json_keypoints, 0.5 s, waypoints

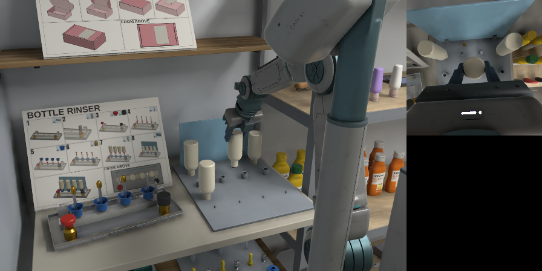R 588 -8 156, 51 0 -86, 0 -100 0, 47. Base. Camera -457 497 633, 87 -33 -38, -35 -94 0
{"arm": {"points": [526.7, -8.3, 259.8, 587.5, 24.9, 156.3, 587.6, -41.9, 156.5]}, "base": [0.0, 0.0, 0.000]}

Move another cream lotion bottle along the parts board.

{"arm": {"points": [432.2, 36.0, 248.1, 492.3, 64.4, 144.3, 492.5, 7.6, 144.4]}}
